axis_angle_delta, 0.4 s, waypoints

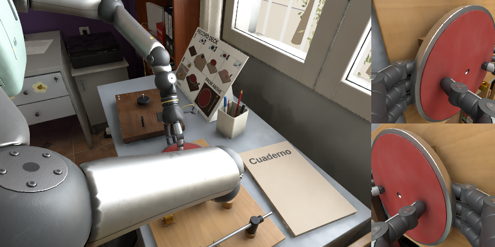R 460 -329 42, 9 61 -78, -11 -78 -62, 25, tips 0 -18 144, 23 24 146, 0 25 146, -23 24 146. L 481 -179 42, -9 -62 -78, -11 -77 62, 24, tips 0 18 143, 23 -23 146, 0 -24 146, -23 -23 146. Base. Camera 259 -687 592, 34 70 -63, 90 -44 0

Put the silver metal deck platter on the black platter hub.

right position: 0.0 0.0 0.2; rotation: -1.00 0.00 -0.04 0.3; gripper: 0.9; thumb: 0.0 1.1 -0.4; index: 0.0 -0.8 -0.2; middle: 0.0 -0.8 -0.1; ring: 0.0 -0.8 -0.2
left position: 0.0 0.0 0.3; rotation: 0.97 -0.23 -0.03 0.5; gripper: 1.0; thumb: 0.0 -1.0 -0.4; index: 0.0 0.9 -0.2; middle: 0.0 0.7 -0.2; ring: 0.0 0.9 -0.2
base: 0.0 0.0 0.0
